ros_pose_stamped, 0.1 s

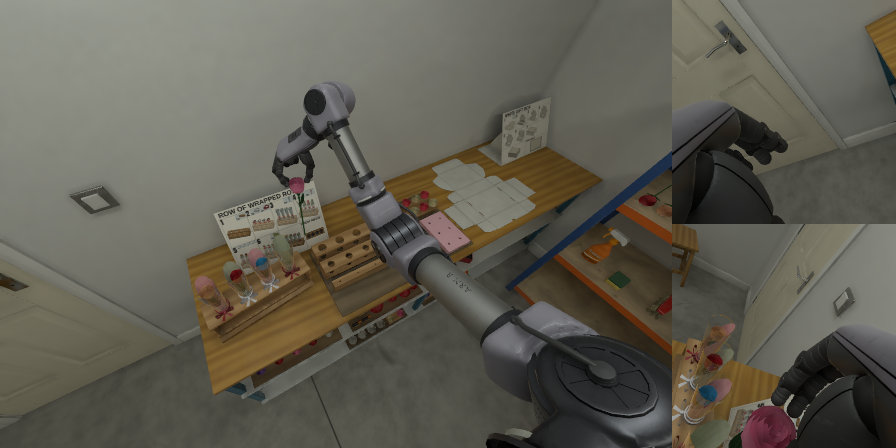R 630 -366 559, 0 1 -100, 64 77 1, 38, tips 15 20 124, 23 73 125, 5 73 126, -12 41 59, -27 39 53. L 476 359 333, 0 0 -100, -100 0 0, 96, tips 15 12 123, 26 -105 124, 5 -106 125, -16 -106 122, -40 -102 103. Base. Head -48 52. Camera 210 -56 1024, 41 -46 -79, -74 -67 0
right_pose: {position: {x: 0.6296, y: -0.3658, z: 0.5594}, orientation: {x: -0.343, y: -0.939, z: -0.006, w: 0.001}}
right_gripper: {position: 0.0380}
right_thumb: {thumb_x: 0.0148, thumb_y: 0.0198, thumb_z: 0.1245}
right_index: {index_x: 0.0228, index_y: 0.0730, index_z: 0.1255}
right_middle: {middle_x: 0.0050, middle_y: 0.0725, middle_z: 0.1257}
right_ring: {ring_x: -0.0116, ring_y: 0.0412, ring_z: 0.0592}
right_little: {little_x: -0.0274, little_y: 0.0387, little_z: 0.0533}
left_pose: {position: {x: 0.4760, y: 0.3587, z: 0.3331}, orientation: {x: -0.707, y: 0.707, z: 0.001, w: 0.000}}
left_gripper: {position: 0.0960}
left_thumb: {thumb_x: 0.0150, thumb_y: 0.0120, thumb_z: 0.1231}
left_index: {index_x: 0.0259, index_y: -0.1054, index_z: 0.1244}
left_middle: {middle_x: 0.0050, middle_y: -0.1062, middle_z: 0.1253}
left_ring: {ring_x: -0.0161, ring_y: -0.1063, ring_z: 0.1217}
left_little: {little_x: -0.0397, little_y: -0.1020, little_z: 0.1032}
base: {forward: 0.0000, left: 0.0000, turn_left: 0.000}
head: {pan: -0.839, tilt: 0.908}

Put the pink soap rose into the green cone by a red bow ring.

right_pose: {position: {x: 0.6522, y: -0.3287, z: 0.5638}, orientation: {x: -0.337, y: -0.942, z: -0.006, w: 0.001}}
right_gripper: {position: 0.0234}
right_thumb: {thumb_x: 0.0153, thumb_y: 0.0263, thumb_z: 0.1237}
right_index: {index_x: 0.0229, index_y: 0.0698, index_z: 0.1250}
right_middle: {middle_x: 0.0050, middle_y: 0.0692, middle_z: 0.1242}
right_ring: {ring_x: -0.0115, ring_y: 0.0412, ring_z: 0.0591}
right_little: {little_x: -0.0274, little_y: 0.0387, little_z: 0.0532}
left_pose: {position: {x: 0.4760, y: 0.3587, z: 0.3332}, orientation: {x: -0.707, y: 0.707, z: 0.000, w: 0.000}}
base: {forward: 0.0001, left: 0.0002, turn_left: 0.000}
